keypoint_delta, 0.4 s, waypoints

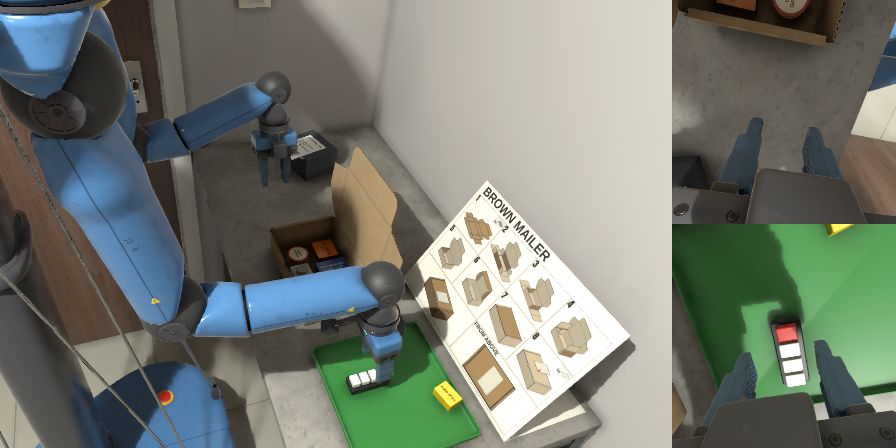R 153 858 585, 10 99 4, 34 0 -94, 56. L -76 775 1021, 3 100 -6, -93 0 -38, 40. Base. Camera 1726, 6 66 75, 100 -9 0

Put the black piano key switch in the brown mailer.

R496548494514500462486500538 L501500500 B500500500
